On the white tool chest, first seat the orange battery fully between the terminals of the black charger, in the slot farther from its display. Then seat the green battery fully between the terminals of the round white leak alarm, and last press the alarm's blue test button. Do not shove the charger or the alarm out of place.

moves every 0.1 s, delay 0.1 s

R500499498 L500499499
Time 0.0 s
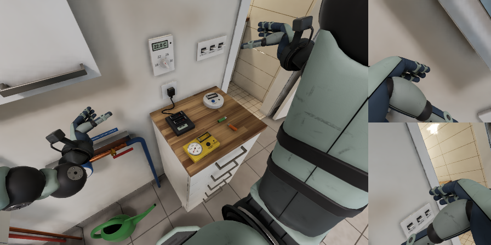C550 R544540359428522566562478575080t513490603i518589604m503589605r489590602e528503271 L434582329545493589585473455081t513510603i518411604m503411605r489410602e405526239

Rm500499500
Ri498500500m500484499r500491501
Ri496500500m500463488r500464495
Ri496500500m501452468r502446473
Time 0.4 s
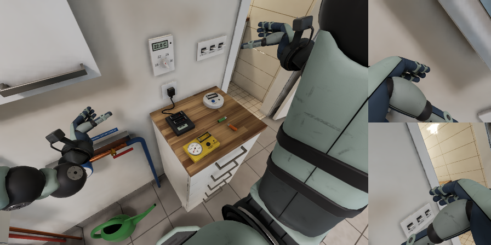C550 R544540359428522566562478575080t513490603i517589604m503581605r489585603e528503271 L434582329545493589585473455081t513510603i518411604m503411605r489410602e405526238

Ri497500500m502463463r502455456
Rm502483472r502478460
Rr501496477
Rm500498494
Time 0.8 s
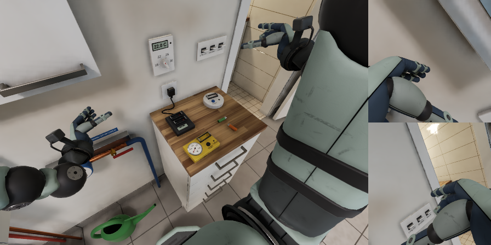C550 R544540359428522566562478575060t513490603i513589604m505537568r491533561e528503271 L434581329545493589585473455081t513510603i518411604m503411605r489410602e405526238

Rm500500496r500500497
R497504502499498497500t500503501i500497501
R492511506496494493500t500505501i500495501
R487519509494490489500t500508501i500492501
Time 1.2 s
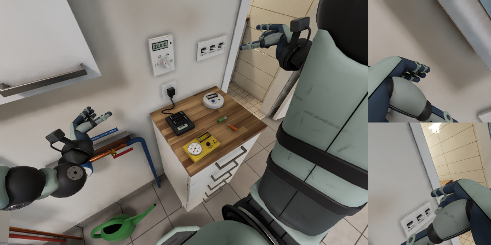C550 R543541360427526564559477577059t513491604i513587604m505537563r491533556e528503272 L434581329545493589585473455081t513510603i518411604m503411605r489410602e405526239

R482526511492486485500t500510501i500493501
R479532511491482482500t500510500i500492500
R478535509491479481500t500511500i500491500
R478537507492477481500t500510500i500490500
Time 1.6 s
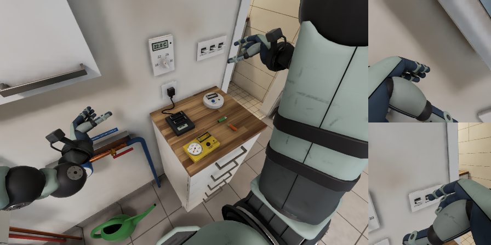C550 R535555364424550541534477591042t513502605i513577605m505537563r491533556e531504281 L434582329545493589585473455081t513510603i518411604m503411605r489410602e405526238

R479537504493476481500t500511500i500490500e513507524
R481536501495474482500t500510500i500489500e516508521
R484533498496473483500t500509500i500490500e517509522
R486533496497473484500i500495500e515511524
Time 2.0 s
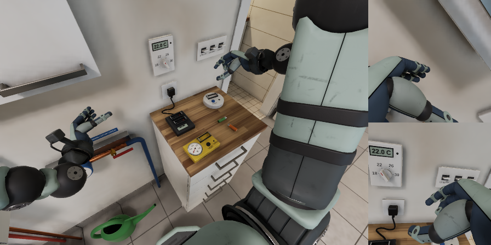C550 R526572365433574506490483598023t513514605i513565605m505537563r491533556e536507291 L434581329545493589585473455081t513510603i518411604m503411605r489410602e405526238

R489532495498472486500t500502500i500497500e516513524
R491531494500471488500i500498500e516516525
R494529494501471489500t500506498i500491498m500500498r500501499e516517524
R497528493502470490500t500501500i499499500m500500499r500501500e517518523
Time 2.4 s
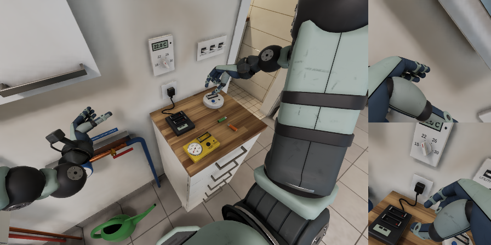C550 R522587362452585479447491584018t513518605i513560605m505537563r491533556e543513301 L434582329545493589585473455081t513510603i518411604m503411605r489410602e405526238

R499527492503469492500e518520522
R502526492504469494500m500500501e519522521
R506525494505469496500e518523521
R509524495506469497500e517525520 L500499498
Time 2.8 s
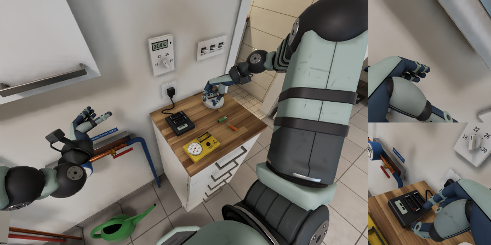C550 R523599359476591466414495550016t513519605i513559605m505537562r491534556e551521311 L434581328545493589585473455081t513510603i518411604m503411605r489410602e405526238

R512524496508469498500e517525518
R515524498509469500500e515528518
R518524499509470501500e513529517
R522525500510470501500e513529515
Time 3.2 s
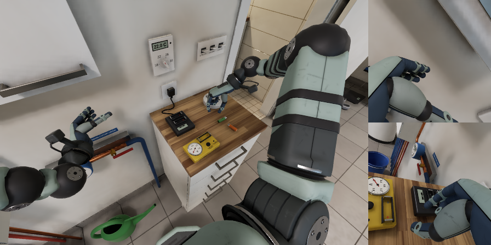C550 R529610358492595470400493504016t513519605i512559605m505537562r491534556e559532319 L434581328545493589585473455081t513510603i518411604m503411605r489410602e405526238

R527526502511470502500e514529512
R531527504511471502500e513530511
R536529505512471502500e512530510
R537526504512474502500
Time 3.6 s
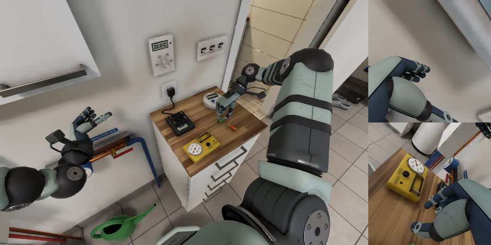C550 R542623360500599485409493459016t513519605i512559605m505537562r491534556e565545324 L434582328545493589585473455081t513510603i518411604m503411605r489410602e405526238

R534522503510479501500
R527517502507484500500e506516503
R520512501505489500500
R512506499503494500500
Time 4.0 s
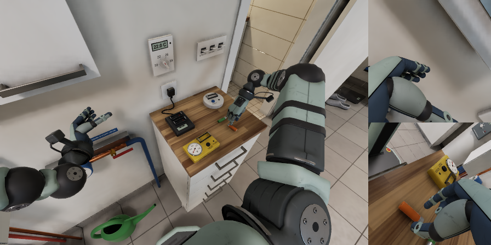C550 R556632363500600498425499434016t513519605i512559605m505537562r491534556e568554326 L434582328545493589585473455081t513510603i518411604m503411605r489410602e405526238

R504501498502498500500
R500499498
hold
hold
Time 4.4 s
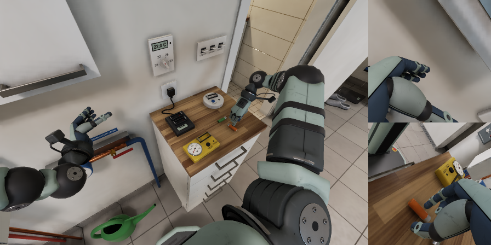C550 R558633363500600500428500431016t513519605i512559605m505537562r491534556e569555326 L434582328545493589585473455081t513510603i518411604m503411605r489410602e405526238

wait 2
R499499497
R499498496
R499498497
hold
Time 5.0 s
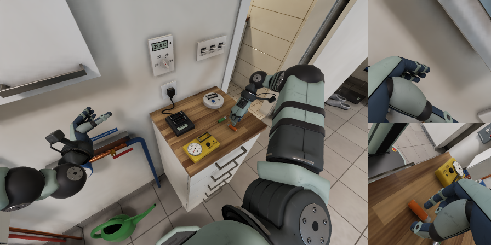C550 R558633363500600500427500431016t513519605i512559605m505537562r491534556e568555326 L434582328545493589585473455081t513510603i518411604m503411605r489410602e405526238

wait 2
R498500497
R496501496500499500500
R495502496
R495502496
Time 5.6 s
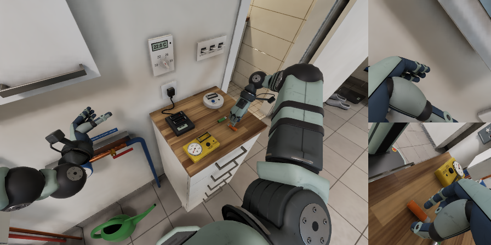C550 R557634362500600500428500431016t513519605i512559605m505537562r491534556e567555327 L434582328545493589585473455081t513510603i518411604m503411605r489410602e405526238

R495501496e496497501
R495501496500499500500e496496500
R495501496
R496501496
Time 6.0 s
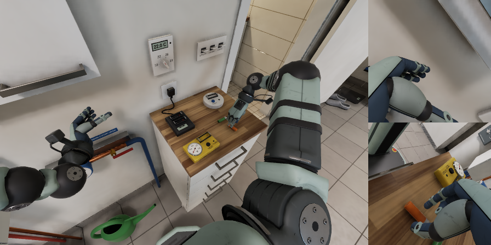C550 R555635361500600500428500430016t513519605i512559605m505537562r491534556e565553327 L434581328545493589585473455081t513510603i518411604m503411605r489410602e405526238

R497502497
R499503498
R500504499
R500504498
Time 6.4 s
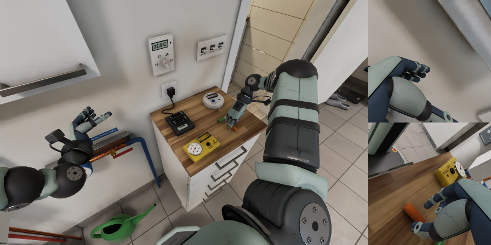C550 R554636361500600500429500430016t513519605i512559605m505537562r491534556e564553327 L434581328545493589585473455081t513510603i518411604m503411605r489410602e405526238

R500503498
R500502498
R499503498
R499504498
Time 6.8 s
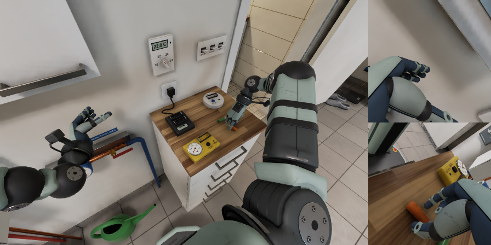C550 R554638361500600500429500430016t513519605i512559605m505537562r491534556e564554328 L434581328545493589585473455081t513510603i518411604m503411605r489410602e405526238

R500504498
R500504499
R500499499
Ri500501500
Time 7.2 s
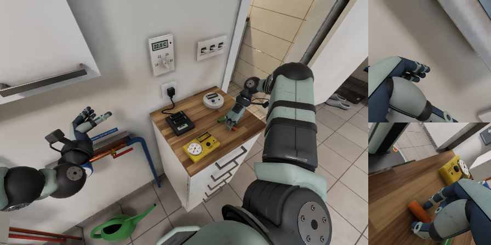C550 R554639361500600500429500430016t513519605i512559605m505537562r491534556e564555329 L434581328545493589585473455081t513510603i518411604m503411605r489410602e405526238

hold
hold
hold
hold
R500498498t500504500i500497500
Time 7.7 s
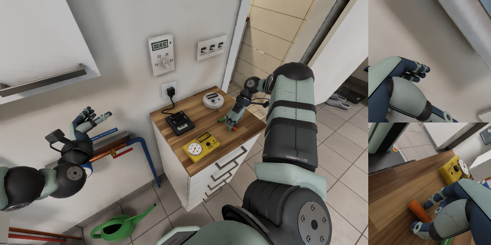C550 R554639361500600500429500430017t513519605i513560605m505537562r491534556e564555328 L434581328545493589585473455081t513510603i518411604m503411605r489410602e405526238

Rt500506500i500495500
Rt500506500
Rt500505500i500495500
Rt500505500i501495500
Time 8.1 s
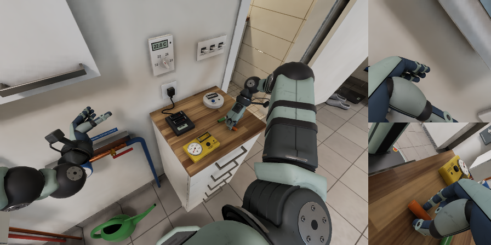C550 R554639361500600500429500430009t513524605i513556605m505537562r491534556e563555328 L434581328545493589585473455081t513510603i518411604m503411605r489410602e405526238

Rt500505500i501495500
Rt500505500i501495500
Rt500502499i500499499
Rt500506498i500494498m500500499r500500499
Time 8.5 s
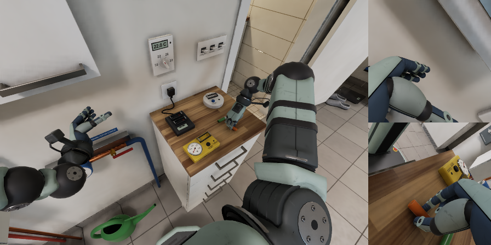C550 R554639361500600500429500430004t513528605i513552606m505537562r491534556e563555328 L434581328545493589585473455081t513510603i518411604m503411605r489410602e405526238

Rt501511496i501490496m500500497r500500497
R499497498t501512496i502488496
R497489499m500500497
R493481499501501500500m500500497r500500498
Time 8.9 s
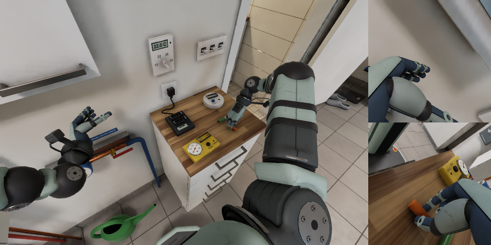C550 R554638361500600500429500430002t513529604i513551605m505537560r491534553e563554328 L434581328545493589585473455081t513510603i518411604m503411605r489410602e405526238

R488479499506507500500r500500498
R484481499512515500500m500500497r500500498
R479482500515521502500
R475483501517524505500m500500497r500500498
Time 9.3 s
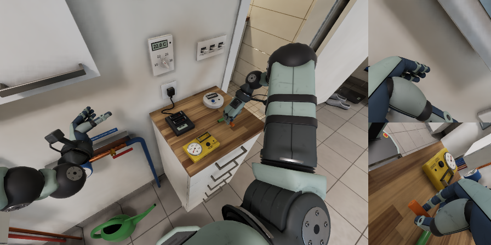C550 R548630362501599512418508443002t513529604i514551605m505537557r491534551e556543326 L434581328545493589585473455081t513510603i518411604m503411605r489410602e405526237

R472485503517526508500
R468487504515526510500
R463489506512526513500m500501498r500501498
R459490507509526516500
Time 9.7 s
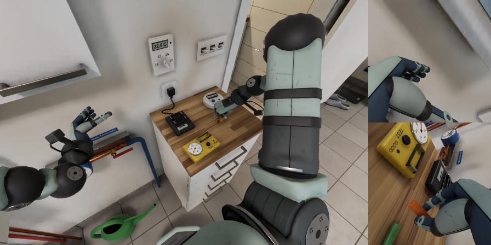C550 R535624365498594535402505481002t513529604i514551605m506537554r491534549e546529319 L434581328545493589585473455081t513510603i518411604m503411605r489410602e405526238

R457492508504526517500
R455494509499527517500
R455496509494527515500r500501499
R456497509489527513500
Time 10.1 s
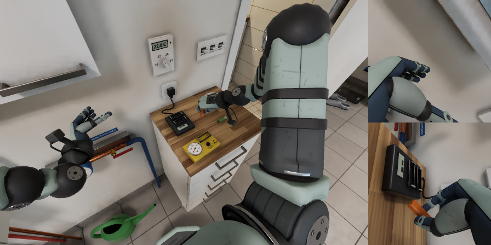C550 R516621369492591540404482522003t513529604i514551605m506538553r491535548e543525316 L434581328545493589585473455081t513510603i518411604m503411605r489410602e405526238

R460499508486526510500
R463501508484526507500
R466502507482526503500
R471502507481525500500
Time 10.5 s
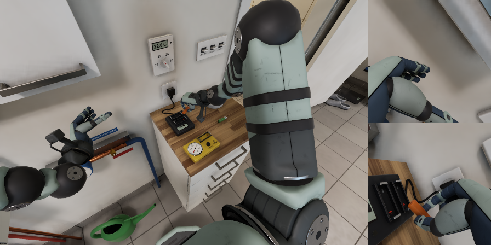C550 R500622373492597522423480561003t513529604i514551605m506538553r491536547e530523313 L434581328545493589585473455081t513510603i518411604m503411605r489410602e405526238

R478503505483523497500
R483505504487519496500
R487508503493511498500
R490510501
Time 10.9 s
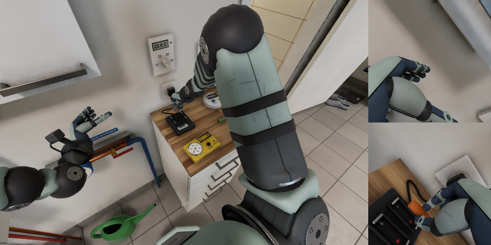C550 R491624375500600501445499584003t513529604i514551605m506538553r491536547e516524309 L434581328545493589585473455081t513510603i518411604m503411605r489410602e406526238

R495507500
hold
R500499499
hold
hold
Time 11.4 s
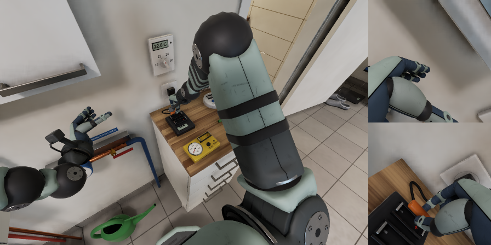C550 R488627375500600500446500584003t513529604i514551605m506538553r491536547e513526310 L434581328545493589585473455081t513510603i518411604m503411605r489410602e406526238

hold
R501499500
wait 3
R501500498
R501501497
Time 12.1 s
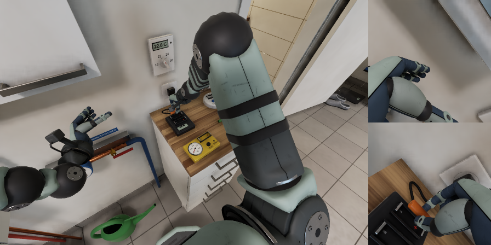C550 R489627375500600500446500584003t513529604i514551605m506538553r491536547e513526310 L434581328545493589585473455081t513510603i518411604m503411605r489410602e406526238

R501502497
R501502496
R502502496
R502501496
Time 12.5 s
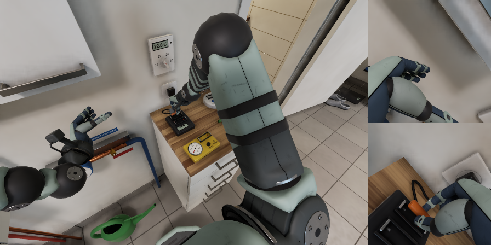C550 R489628374500600500446500584003t513529604i514551605m506538553r491536547e513527310 L434581328545493589585473455081t513510603i518411604m503411605r489410602e406526238

R501502497
R500503498
R500504499
R501504499
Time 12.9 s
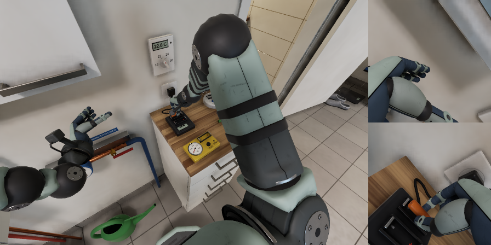C550 R489630374500600500446500584003t513529604i514551605m506538553r491536547e513527310 L434581328545493589585473455081t513510603i518411604m503411605r489410602e406526238

R501503499
R500503499t502511496
R500502499
hold
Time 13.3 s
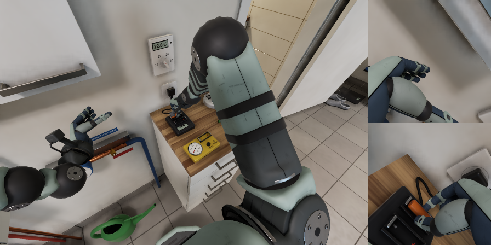C550 R489632374500600500446500584003t513529604i514551605m506538553r491536547e513528311 L434581328545493589585473455081t513510603i518411604m503411605r489410602e406526238

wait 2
Rt501506498i501494498
Rt499500500i500499500
R501499499t500499500i500501500
hold
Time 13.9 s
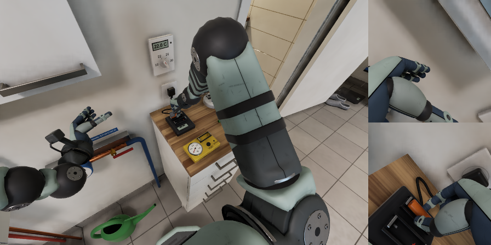C550 R489632374500600500446500584004t513528604i514551605m506538553r491536547e513528311 L434581328545493589585473455081t513510603i518411604m503411605r489410602e406526238

R500499499t501500500i500501500
Rt500499500i500501500
Ri500502500
hold
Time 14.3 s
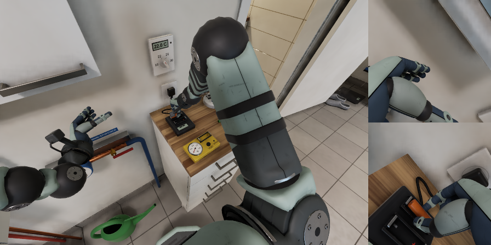C550 R489631374500600500446500584006t514527604i514553605m506538553r491536547e513528311 L434581328545493589585473455081t513510603i518411604m503411605r489410602e406526238

Rt500498500m500499502r500499502
Ri499500500m500499505r500499504
R500498499t499498500m500498506r500499504
Ri499500500m500499506r500499505
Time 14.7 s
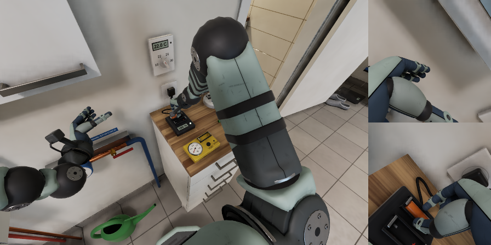C550 R489631374500600500446500584008t513525604i514554605m506537555r491535549e513528311 L434581328545493589585473455081t513510603i518411604m503411605r489410602e406526238

R503491499t500498500i500501500r500499504
R507479498501500501500m500501503r500499504
R514473497503500506500t500498500i500502500m500500502
R522475496506500512500t500498500m500500502
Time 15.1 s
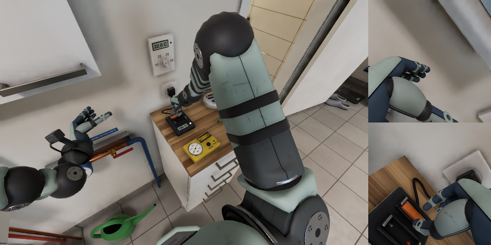C550 R491627373499600501446499584010t513523604i513555605m506536561r491534554e515525309 L435581328545493589585473455081t513510603i518411604m503411605r489410602e406526238

R532479497508500515500t500497500i500503500
R542482497508500516500t500498500
R550486497505500515500t500497500i500503500
R555491497501499513500
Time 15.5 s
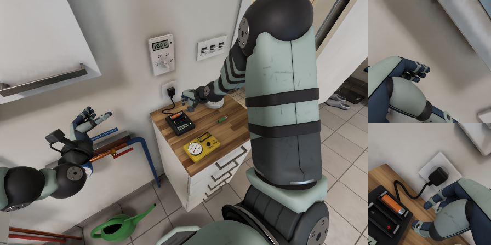C550 R503617373479597511449479583013t513521604i513558605m506536562r491534555e534520310 L434581328545493589585473455081t513510603i518411604m503411605r489410602e406526238

R551497497495498510500t500499500
R540501498488497506500
R533503500483496504500
R530505500482496504500
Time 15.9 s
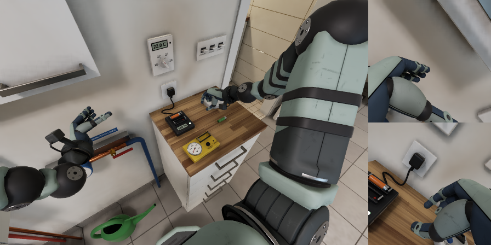C550 R523615372464593504450477584016t513519604i513560605m506536562r491534555e556523311 L434581328545493589585473455081t513510603i518411604m503411605r489410602e405526238

R530509499482497505500
R532512499483497507500
R532518499485497508500
R531525498489498509500
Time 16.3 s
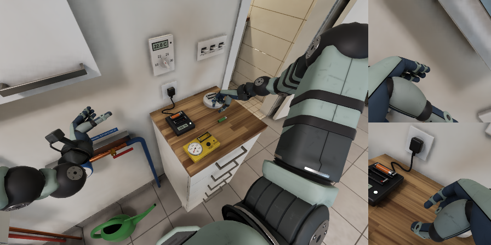C550 R537619371456587477447496585016t513519604i513560605m506536562r491534555e569533315 L434581328545493589585473455081t513510603i518411604m503411605r489410602e405526238

R525528498493500508500
R514527498
R505519498
R501508498
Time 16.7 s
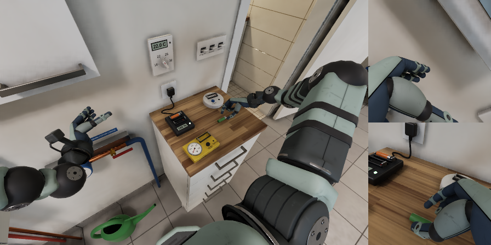C550 R546631371448578466446500584016t513519604i513560605m506536562r491534555e580549317 L434581328545493589585473455081t513510603i518411604m503411605r489410602e405526238

hold
hold
R500499498
R499500499
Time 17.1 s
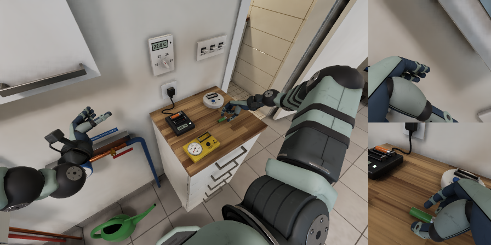C550 R547633371448579467446500584016t513519604i513560605m506536562r491534555e581551318 L434581328545493589585473455081t513510603i518411604m503411605r489410602e405526238

R498501501
R497501502
R498502502
R498502502
